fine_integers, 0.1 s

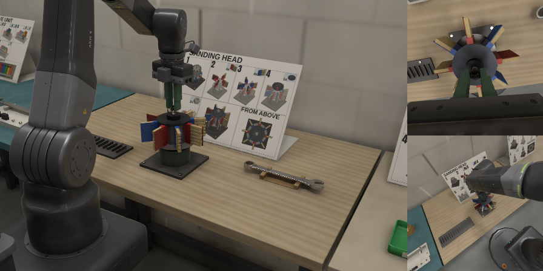R 508 24 186, 0 0 -100, -14 -99 0, 18. Base. Camera -416 -582 603, 79 44 -42, 49 -87 1
50842,2422,18626,31313,-2211,31,1799,0,0,0

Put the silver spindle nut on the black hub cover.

50847,2490,18490,31312,-2215,39,0,-12,12,0
